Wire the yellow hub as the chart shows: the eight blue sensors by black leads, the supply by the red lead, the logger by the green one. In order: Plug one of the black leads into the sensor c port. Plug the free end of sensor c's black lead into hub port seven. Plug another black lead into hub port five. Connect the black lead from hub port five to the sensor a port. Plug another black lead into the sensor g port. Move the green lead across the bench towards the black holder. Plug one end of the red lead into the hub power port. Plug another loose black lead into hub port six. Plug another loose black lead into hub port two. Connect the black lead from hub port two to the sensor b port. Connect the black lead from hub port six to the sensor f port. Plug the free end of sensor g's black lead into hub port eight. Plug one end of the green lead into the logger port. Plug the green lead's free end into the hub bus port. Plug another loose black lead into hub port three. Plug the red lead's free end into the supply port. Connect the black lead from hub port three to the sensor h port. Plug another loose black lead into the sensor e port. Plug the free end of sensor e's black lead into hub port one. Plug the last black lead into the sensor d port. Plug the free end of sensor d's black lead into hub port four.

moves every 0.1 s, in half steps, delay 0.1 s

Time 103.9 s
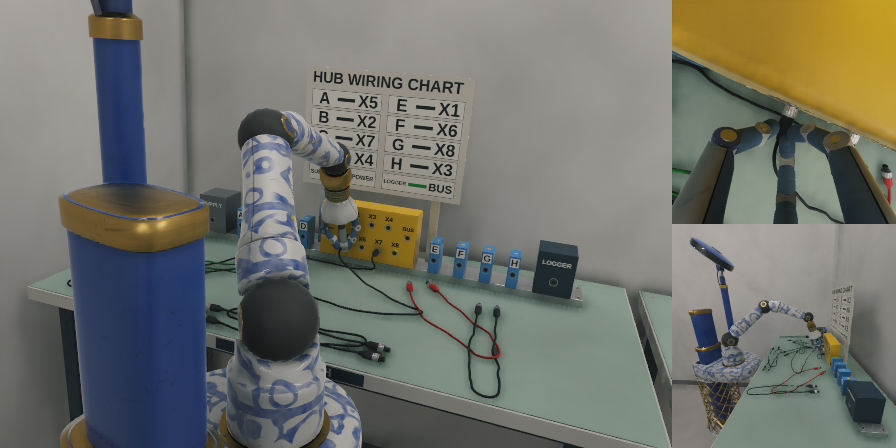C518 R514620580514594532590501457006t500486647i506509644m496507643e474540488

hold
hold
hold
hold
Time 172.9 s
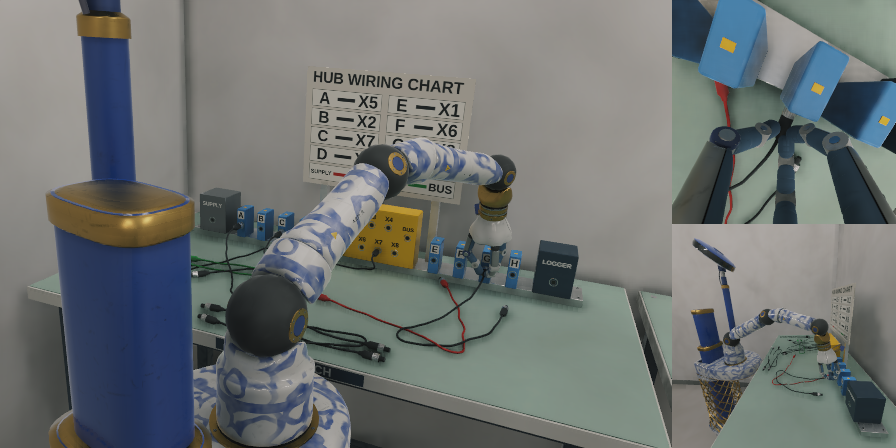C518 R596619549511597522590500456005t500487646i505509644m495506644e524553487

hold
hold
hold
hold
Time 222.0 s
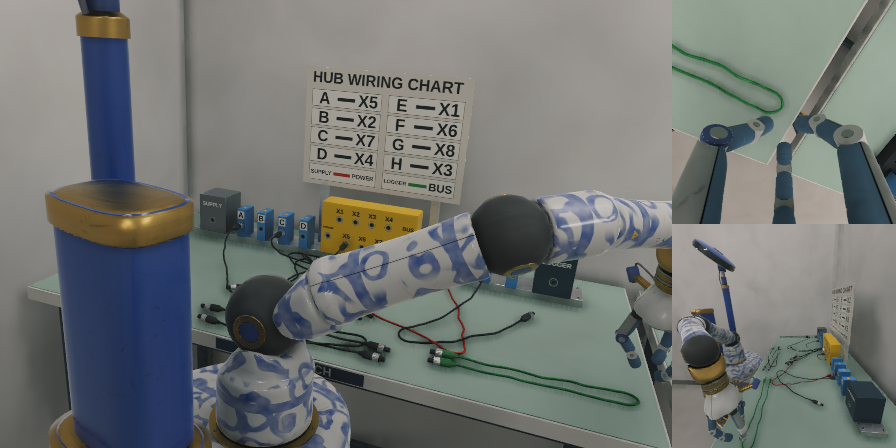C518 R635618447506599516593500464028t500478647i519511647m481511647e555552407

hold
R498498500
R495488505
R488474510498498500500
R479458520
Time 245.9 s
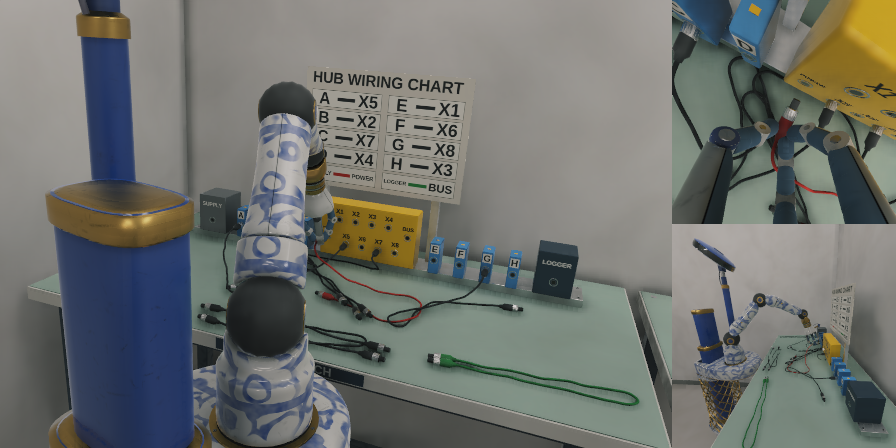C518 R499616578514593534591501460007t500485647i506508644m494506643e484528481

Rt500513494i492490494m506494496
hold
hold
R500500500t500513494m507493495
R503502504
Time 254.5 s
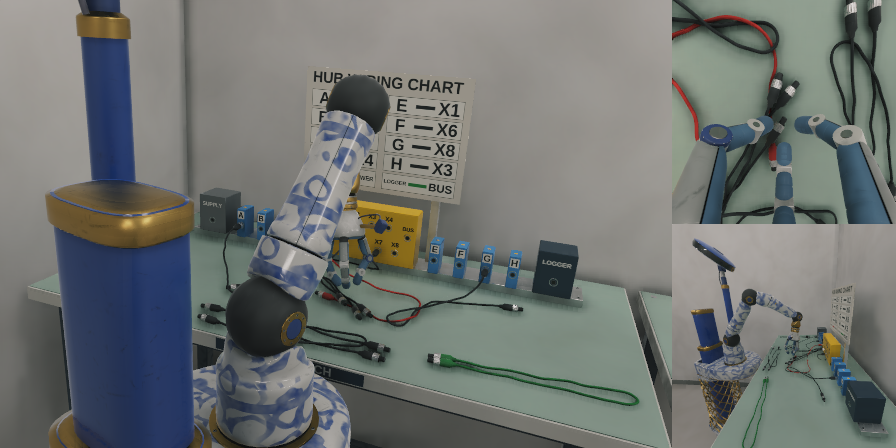C518 R515620524511596476409500459028t500478647i519511647m481511647e511523466

R506498479498510511500t500496500i504502500m497502500
R512502465497516515500
R515508459495518517500
R513522459493518518500
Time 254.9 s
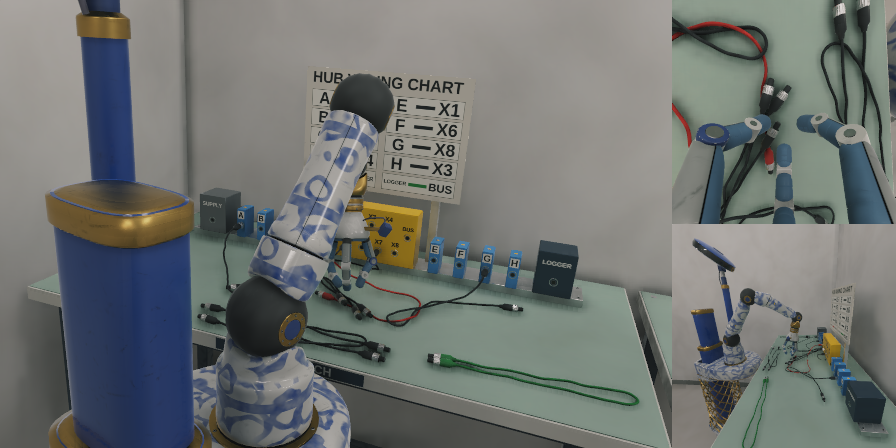C518 R516620518501597474406492467035t500474647i522513647m478513647e514523462

R512532465495516515500
R508534478496510509500
R503528491499504504500
R500522498
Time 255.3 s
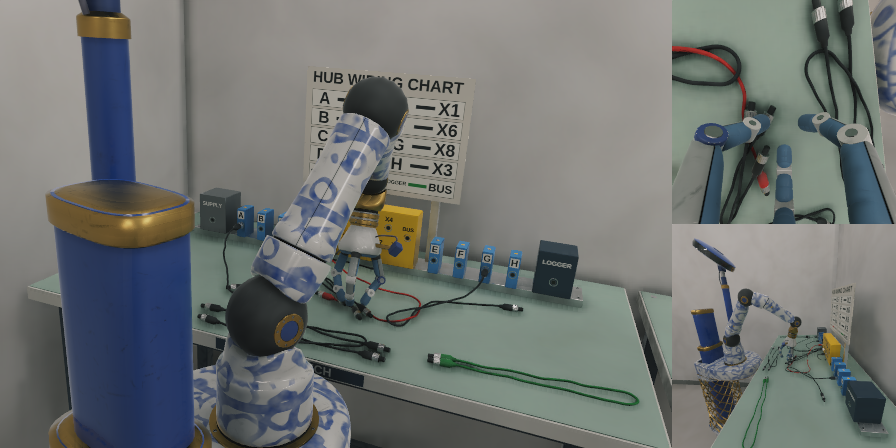C518 R518625512491595471404483476036t500474647i522513647m478513647e518524461

R502516500
R506512501
R509510503
R511508502
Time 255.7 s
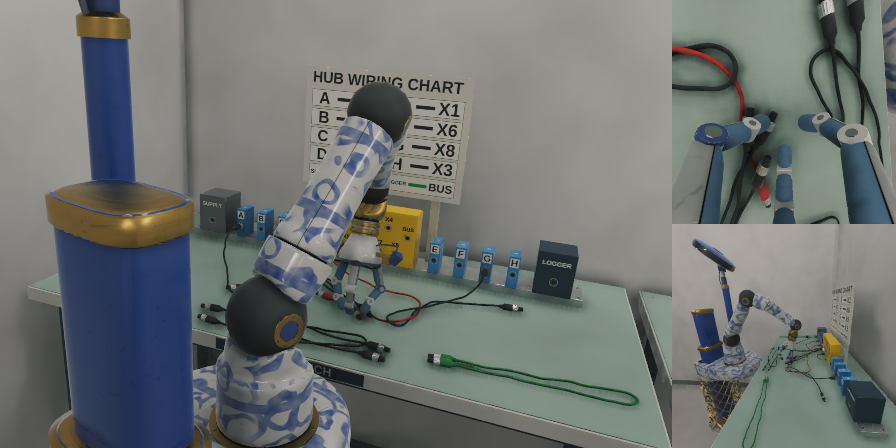C518 R519629512490595471404483476036t500474647i522513647m478513647e519525463

R509508503
R506508501
R502506502t500499500
R498504511
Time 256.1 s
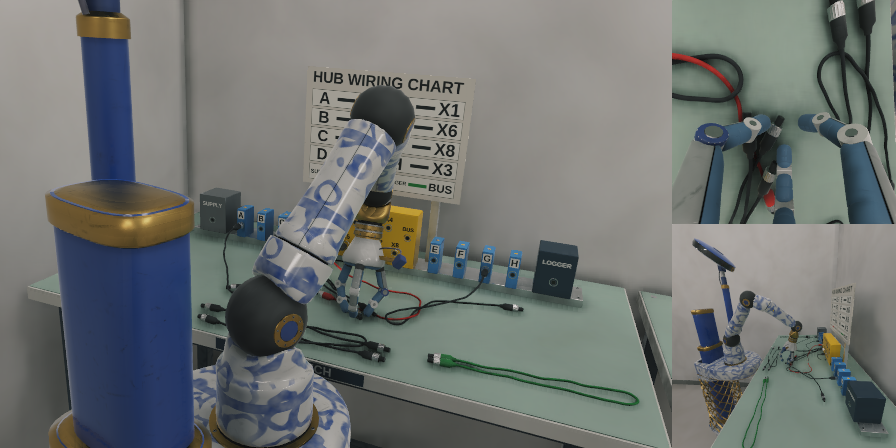C518 R520631513490595471404483476035t500475646i522513647m478513647e521527463

R494504521
R494502525
R494500523
R495500517t500499501
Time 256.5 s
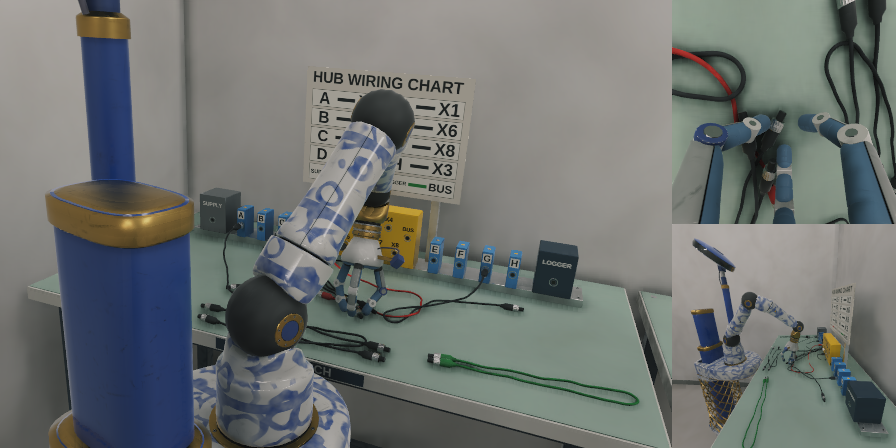C518 R519632517490595471404483476036t500474646i522513647m478513647e521529467

R497500509
hold
hold
Rt500498500
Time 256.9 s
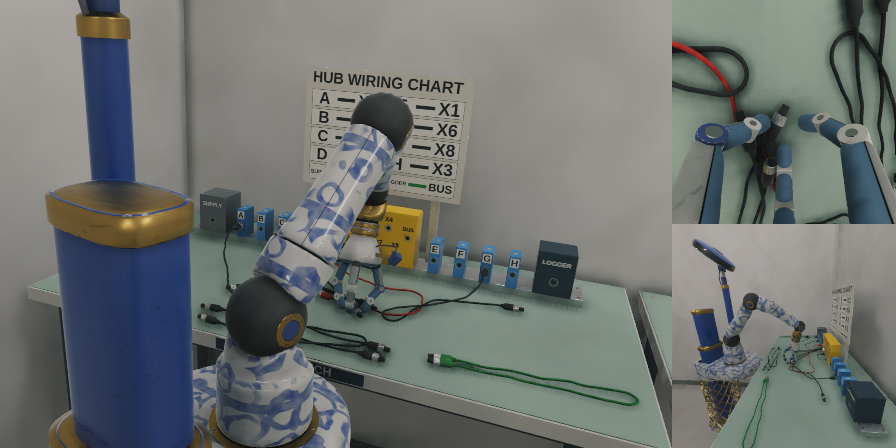C518 R519632518490595471404483476035t500475647i522513647m478513647e521530468

hold
R500500502
R503500504
R505500507
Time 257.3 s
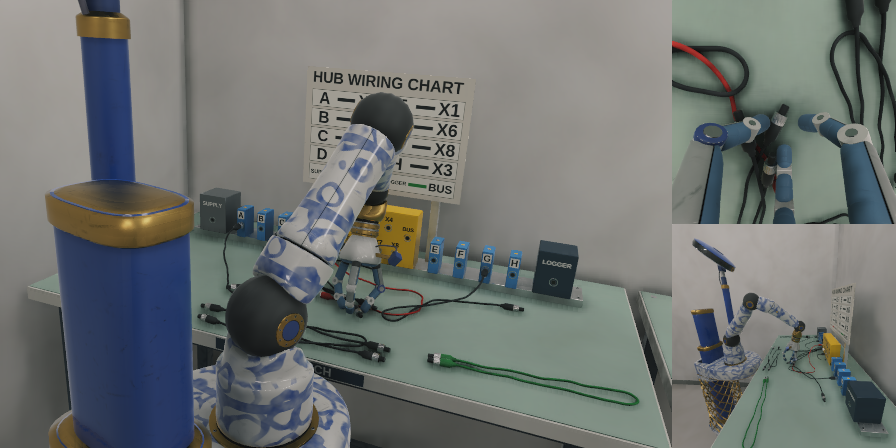C518 R519632519490595471404483476036t500474646i522513647m478513647e521530468

R503500508
R501500506
hold
hold
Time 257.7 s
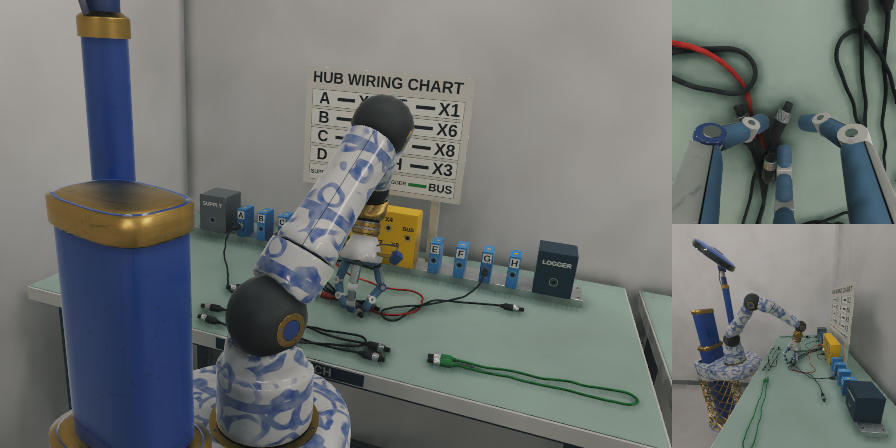C518 R520632520490595471404483476036t500473647i522513647m478513647e521530468

hold
R498504500505500485500t500505500i496497500m504497500
R496510499509500470500
R493510497512500465500t500504500i496497500m504497500
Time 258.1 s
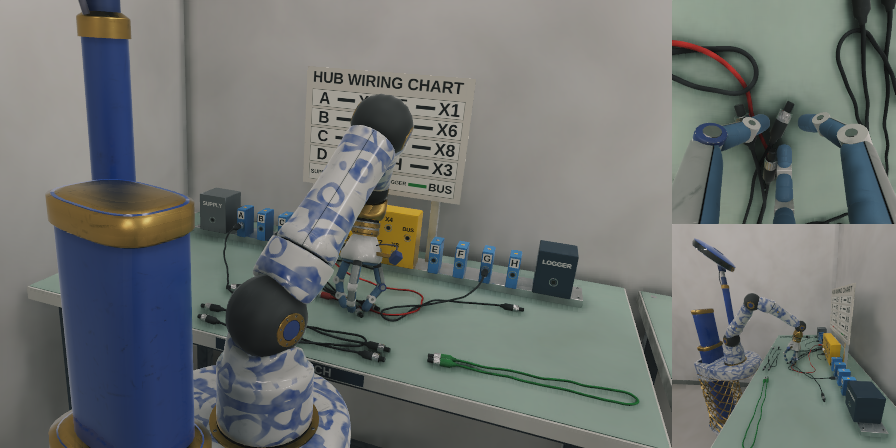C518 R520632520494596472404487476034t500475646i522513647m479513647e520529468

R495512497510500468500t500505500i495498500m502498501
R499510496507500481500t500505500i495498500m500498502
R500508498503500491500i495498500m499499502
Rt500499500i495497500m499500503
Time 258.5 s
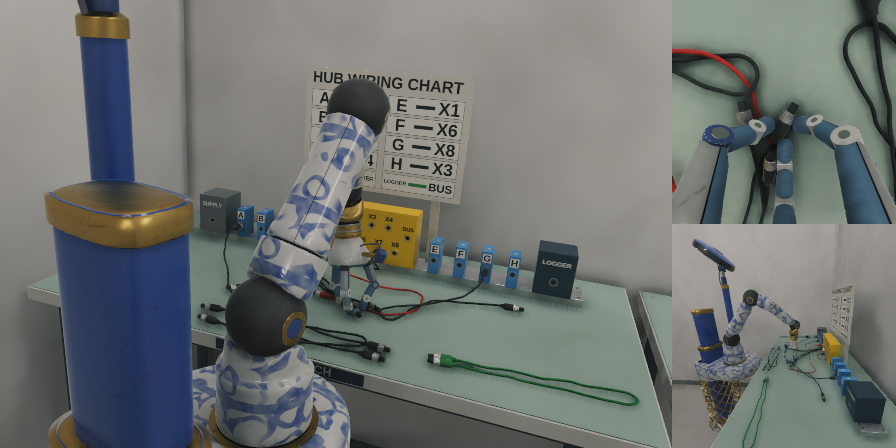C518 R519633520514597480403509476018t500481647i516510647m489508644e511524467

Rt500504498i495496497m499499501
Rt500511496i487492493m507495497
Rt500517492i482489488m513491492
Rt500517492i483489489m513491492
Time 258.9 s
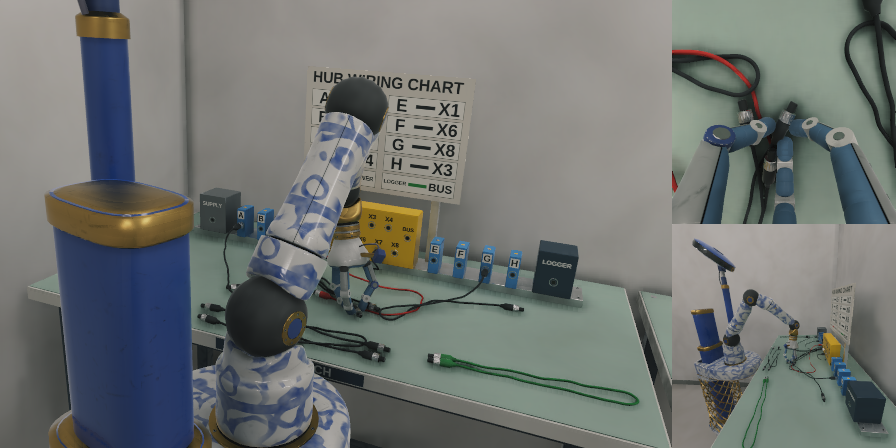C518 R519633520515597480404510476013t500482646i511508645m491507643e511524467

Rt500517492
Rm512491492
hold
R500498498
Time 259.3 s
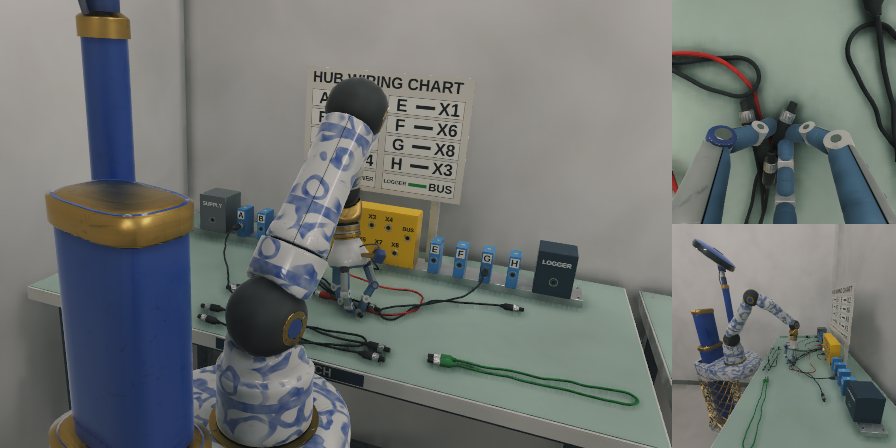C518 R519633520515597480404510476008t500483646i506507643m492507643e511524468

R500490498
R502478498t500514493i491491493m509492494
R502466500t500512495i494493496m507493496
R500456500
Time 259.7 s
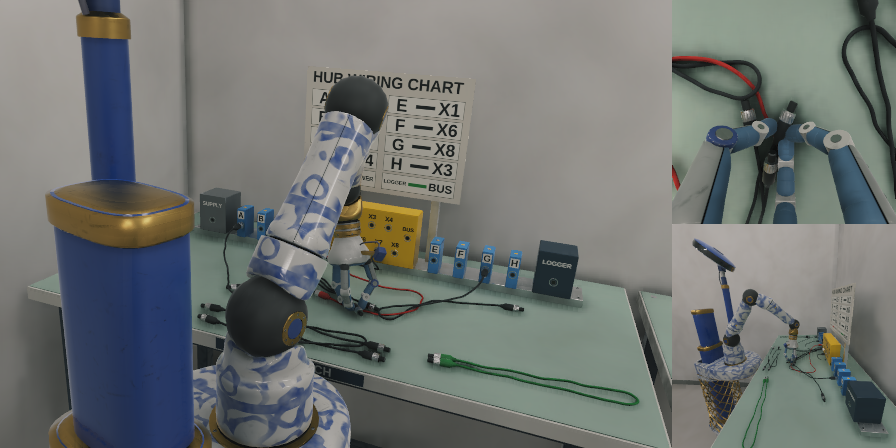C518 R519631520515597480404510476009t500483646i506507643m492507643e511524466

R500448500
R500452500
R502462500
R500478500
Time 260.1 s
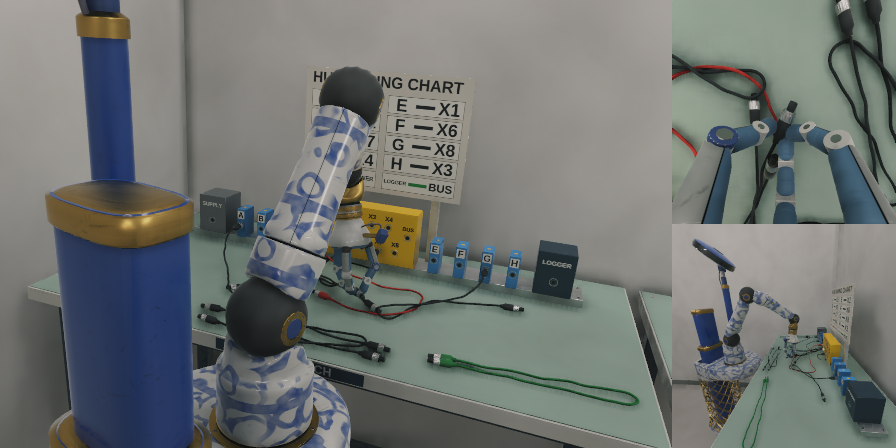C518 R519621520515597480404510476009t500483647i506507644m492507644e508520462

hold
R500500500
hold
hold
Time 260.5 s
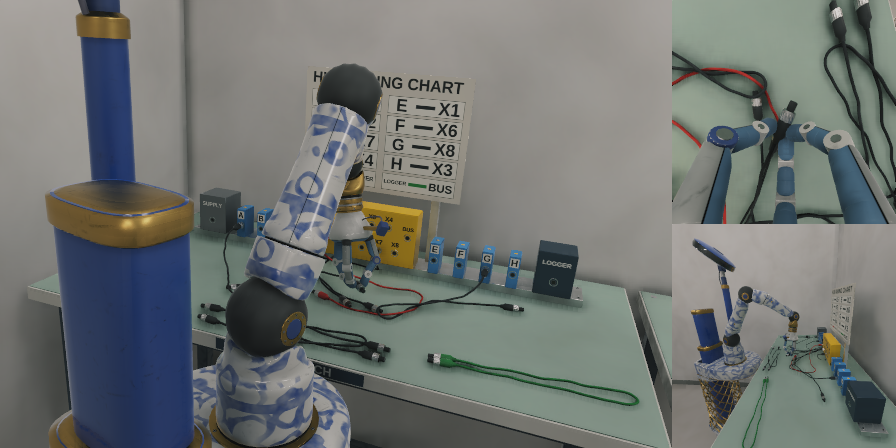C518 R519619520515597480403510476009t500483647i506507644m492507644e508520461

hold
hold
hold
hold
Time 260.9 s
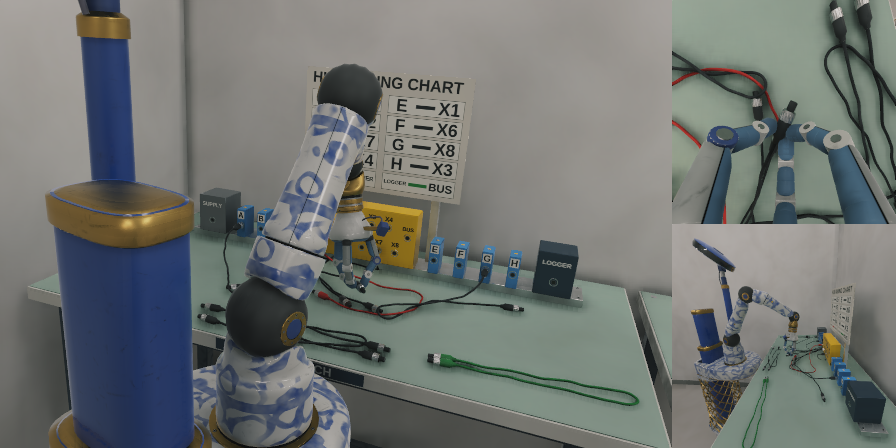C518 R519619520515597480403510476009t500483647i506507644m492507644e508520461

hold
hold
R499504492500508502500
R495510485501516504500
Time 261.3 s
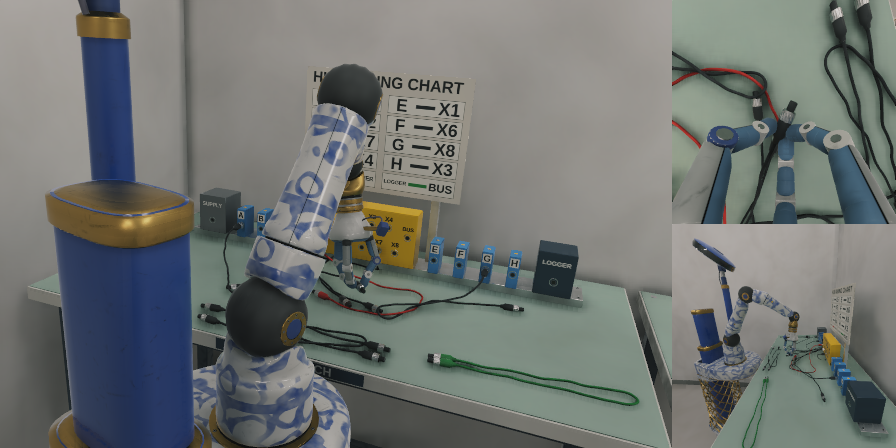C518 R519619520515597480403510476009t500483647i506507644m492507644e508520461

R492518477501526504500
R488522470499534506500
R488526468499536508500
R488528468499536508500
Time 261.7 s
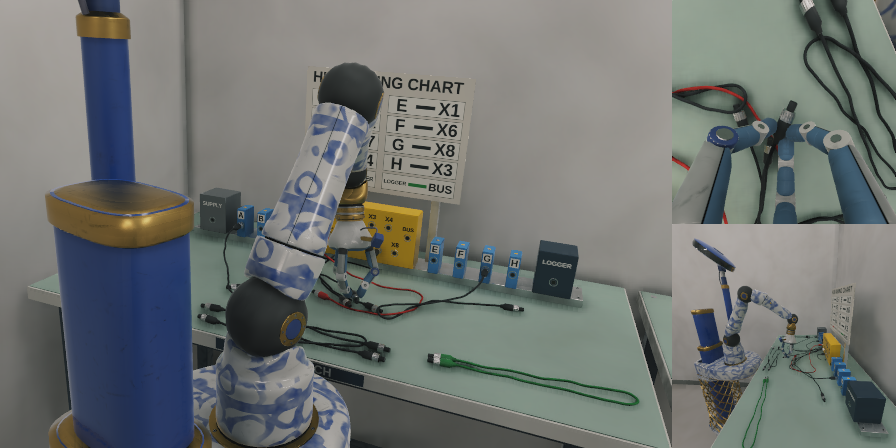C518 R517624514505597478400505499009t500483647i506507644m492508644e508519460

R489530472497536507500i492492494m508492494
R489530474495536507500t500514493i490491493m510491493
R493528481497530507500t500513493i492492494m508492494
R498522488497522505500t500512494i493493495m507493495
